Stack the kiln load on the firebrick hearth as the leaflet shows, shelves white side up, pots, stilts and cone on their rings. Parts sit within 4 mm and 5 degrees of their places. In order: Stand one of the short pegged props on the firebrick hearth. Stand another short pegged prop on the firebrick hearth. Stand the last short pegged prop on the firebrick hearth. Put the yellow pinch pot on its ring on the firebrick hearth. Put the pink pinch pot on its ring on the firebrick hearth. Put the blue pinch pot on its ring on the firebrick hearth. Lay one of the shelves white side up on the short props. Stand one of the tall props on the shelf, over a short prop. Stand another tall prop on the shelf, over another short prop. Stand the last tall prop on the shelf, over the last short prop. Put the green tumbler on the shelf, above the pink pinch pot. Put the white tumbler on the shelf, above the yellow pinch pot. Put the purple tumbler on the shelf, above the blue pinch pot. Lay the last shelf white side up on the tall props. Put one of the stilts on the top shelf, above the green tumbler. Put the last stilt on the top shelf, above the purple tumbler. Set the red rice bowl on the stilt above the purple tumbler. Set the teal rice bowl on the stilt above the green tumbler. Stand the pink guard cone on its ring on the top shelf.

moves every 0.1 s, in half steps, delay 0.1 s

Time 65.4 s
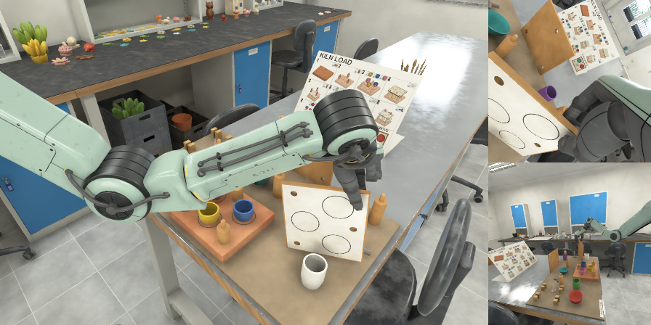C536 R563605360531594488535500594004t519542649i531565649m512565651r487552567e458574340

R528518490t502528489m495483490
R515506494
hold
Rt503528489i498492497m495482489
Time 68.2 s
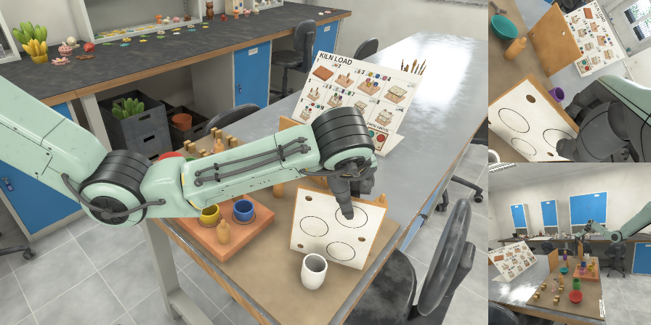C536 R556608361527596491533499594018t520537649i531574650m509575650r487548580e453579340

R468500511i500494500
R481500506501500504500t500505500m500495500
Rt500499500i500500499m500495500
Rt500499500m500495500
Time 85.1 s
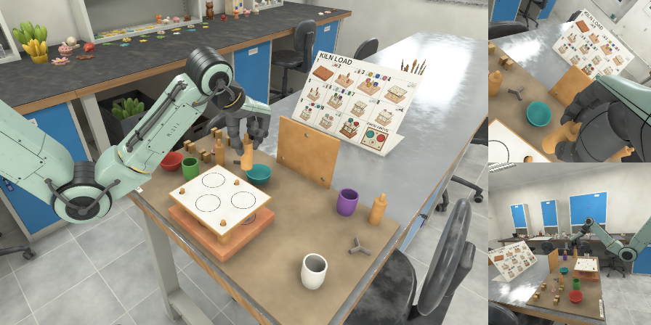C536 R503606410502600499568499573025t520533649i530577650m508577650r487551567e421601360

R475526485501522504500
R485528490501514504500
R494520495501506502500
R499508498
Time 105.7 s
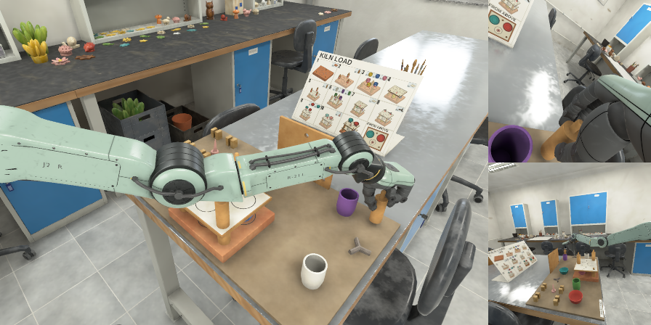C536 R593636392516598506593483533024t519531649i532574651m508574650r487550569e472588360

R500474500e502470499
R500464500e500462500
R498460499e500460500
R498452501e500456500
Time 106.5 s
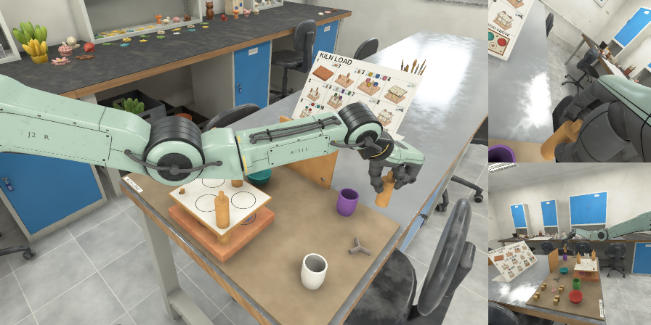C536 R593620392516598506593483533024t519531649i532574651m508574650r487551568e472573360

R498458501e500458500
R500456500e502456499
R500460500e502458499
R500458500e500458500
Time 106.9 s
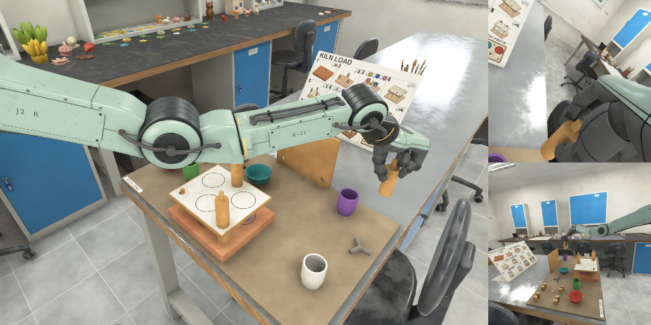C536 R593609392516598506593483533024t519531649i532574651m508574650r487551568e472561360

R498456501e500458500
R498454501e500456500
R498458499e502456499
R500458500e502454499
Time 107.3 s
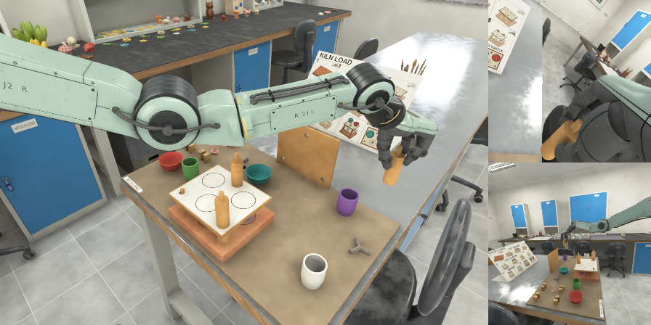C536 R593601392516599506593483533024t519531649i532574651m508574650r487551568e472554360

R500454500e502454499
R500452500e502456499
R500454500e500456500
R498458501e500456500
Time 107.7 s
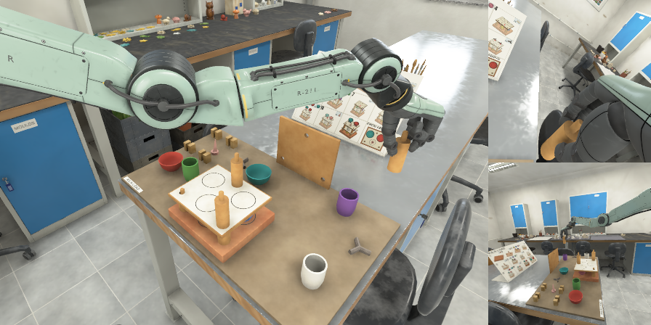C536 R593590392516599506593483533024t519531649i532574651m508574650r487551568e472542360

R498456501e500456500
R500456500e500456500
R500458500e502456499
R499466498e500458500
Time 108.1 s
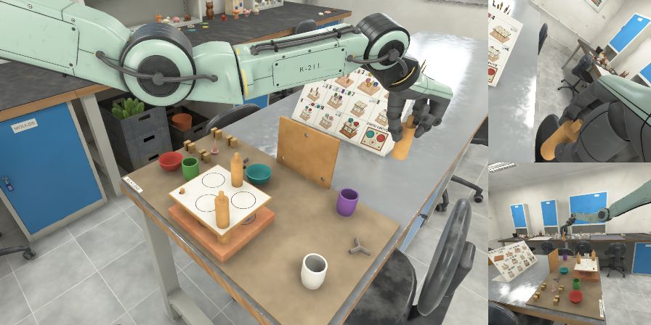C536 R593582392516598506593483533024t519531649i532574651m508574650r487551568e472534360

R499476498e500466500
R498488501t503512497i498492497r499500499
hold
hold
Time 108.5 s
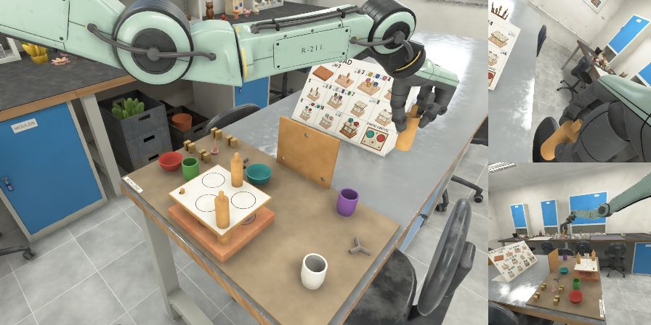C536 R593576392516598506593483533024t519531649i531574651m508574650r487551568e472527360

hold
hold
hold
R492480500501496502500
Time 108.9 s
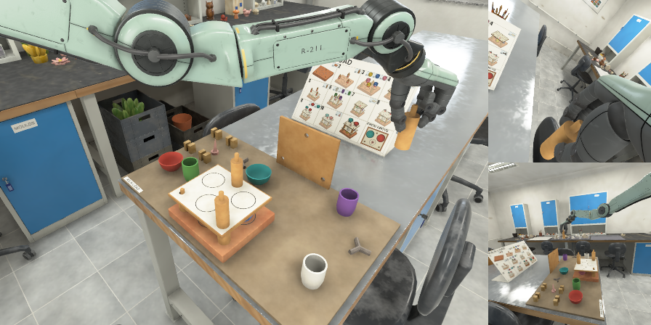C536 R593576392516598506593483533024t520531649i531574650m508574650r486551567e472528360

R480466504499492502500
R459470508497484505500
R439480514498476509500
R421490515496472509500
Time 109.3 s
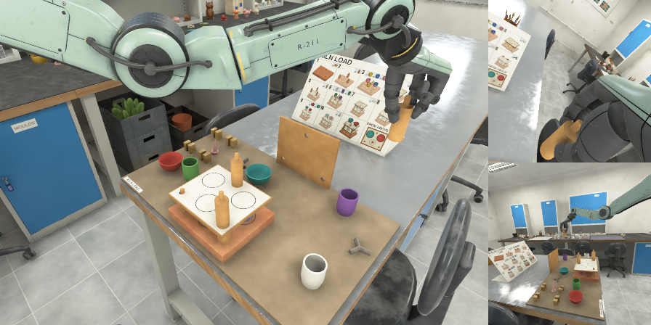C536 R586571393513599506590486542024t520531649i531574650m508574649r486551567e470532359

R408500514496470509500
R400510513499470511500
R398514509501472510500
R399520505502476508500
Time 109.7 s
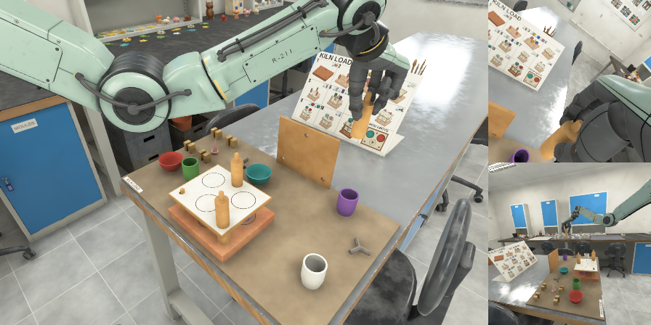C536 R566572396506600506579491560024t520531649i531574650m508574649r486551567e463545358

R400524500504480505500
R401528496503484503500
R400532494504486501500
R400536494506488500500
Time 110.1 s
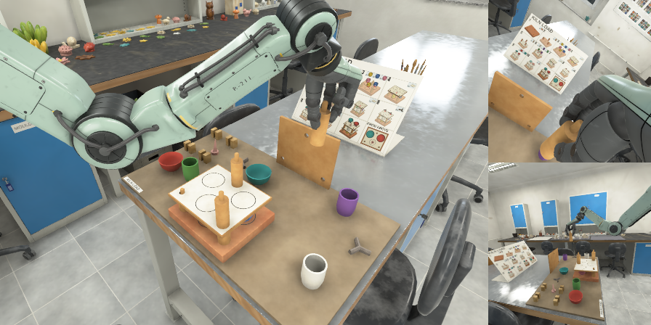C536 R544577396505599509570490570024t520531649i531574650m508574649r486551567e450561355

R402538493506488500500
R402538493506486500500
R403538495506486498500t501512498m500497499
R403538497504484499500
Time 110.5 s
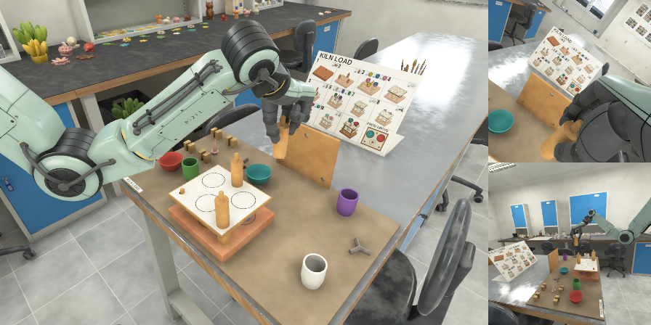C536 R519586395506599515562484577024t520531649i531574650m508574649r486551567e427577350

R404536499502482499500
R402536501502480499500
R403536503502478499500
R404536505499476498500
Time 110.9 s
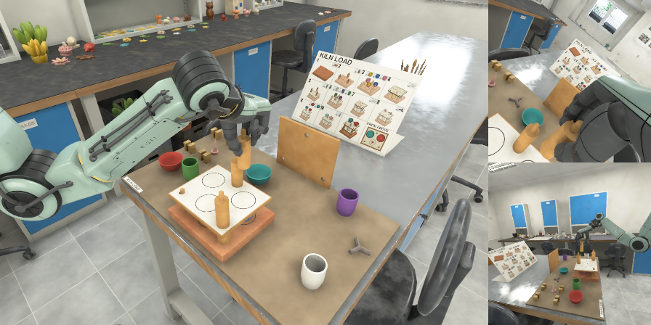C536 R501593395506598517552482584024t520530649i531574650m508574650r486551567e413583348

R404538507499474498500
R403538510500474500500
R403538510500474500500
R409538510498472501500
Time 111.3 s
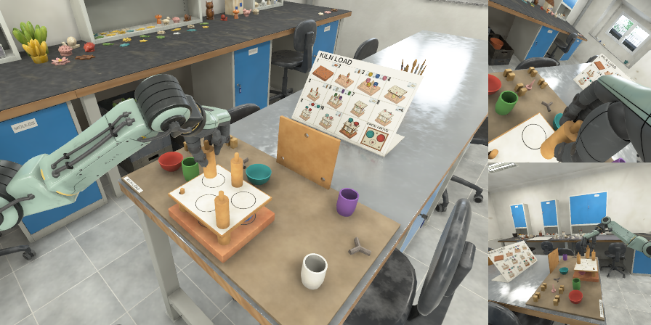C536 R477602397505598518532482593024t520531649i531574650m508574650r486551567e392588346

R419540509498474501500
R440538507500482500500
R464532504500488500500
R484520501
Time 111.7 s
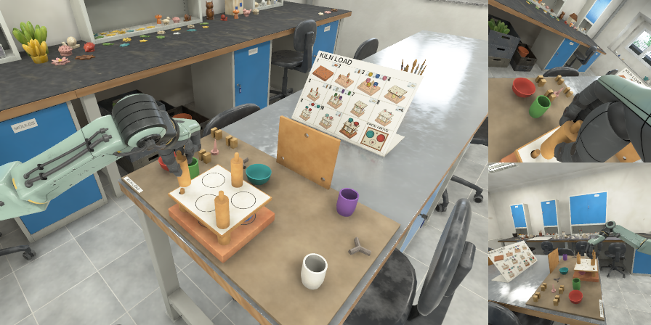C536 R463610398504598517518482597024t520531649i531574650m508574650r486551567e381589344

R496508499
R500500500
hold
hold
R501502502499500502500
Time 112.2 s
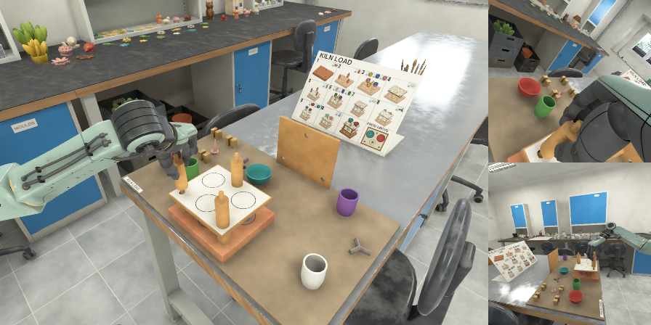C536 R462611398503598517518482597024t520531649i531574650m508574650r486551567e381589344

R501504504497500503500
R501504504495500504500
R502506506495500504500
R501510504
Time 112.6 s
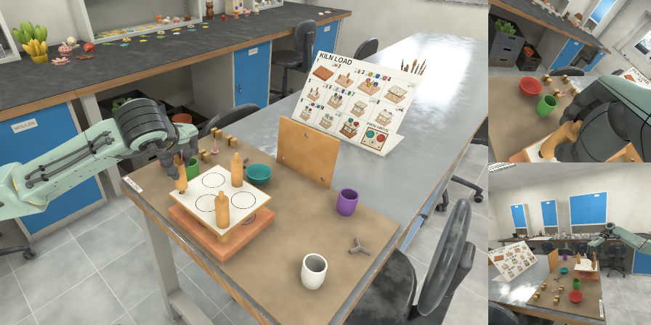C536 R463612399501599514518486597024t520531649i531574650m508574650r486551567e383589344

R498516501498500501500
R498518499
R500516500
R500510500
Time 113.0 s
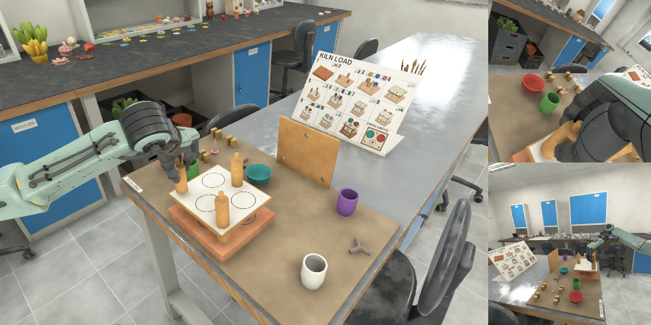C536 R462616399500599513518487598024t520531649i531574650m508574650r486551567e382589344

R500504500
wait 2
Rt501508498i499495499m500498499
Rt500502500i500499500m500499500
Rt500499500i500501500m500501500
hold
Rt500499500i500501500m500501500
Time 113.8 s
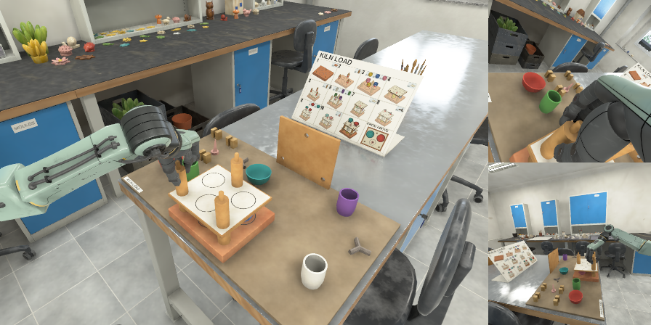C536 R463617399500599513518487597028t519528649i531576651m508575650r486551567e381589344

Ri500501500m500501500
Rt500496500i500504500m500504500
Rt500494500i500509500m500510500r500498504
Rt500496499i500509499r501499506
Rt500500499i500506499r500500508
Rt500503500r500499507
